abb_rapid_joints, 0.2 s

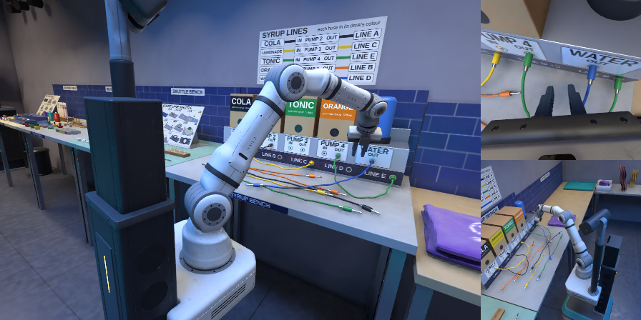R joints 24 28 76 26 58 -60, 700 -198 135, 45 20 -87, 43 -90 1, 23. Torso joints 331. Base. Camera -331 -458 348, 72 64 -27, 67 -74 4
MoveAbsJ [24.3,28.5,75.9,26.1,57.8,-60.4], vmax, fine, tool0;
g_MoveTo 23.5;
Set_torso [330.9];
Set_base [0.0,0.0,0.0];

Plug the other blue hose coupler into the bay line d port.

MoveAbsJ [24.4,25.1,81.3,29.1,60.4,-70.4], vmax, fine, tool0;
Set_base [-0.1,0.0,0.0];
